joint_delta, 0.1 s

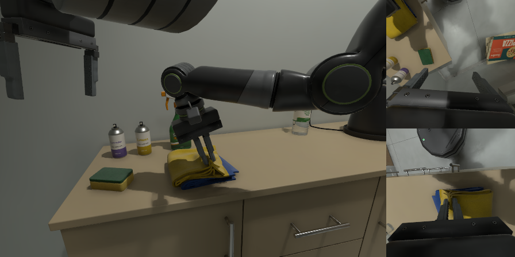R joints 33 -9 66 -16 -111 54, 526 -144 71, -20 -21 -96, 68 68 -29, 10. L joints 58 -5 62 -5 -113 26, 667 103 266, 10 11 -99, -21 97 9, 110. Torso joints 839. Camera 299 244 286, 55 -79 -29, -83 -56 -4

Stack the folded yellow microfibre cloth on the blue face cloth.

R487502512512519499499
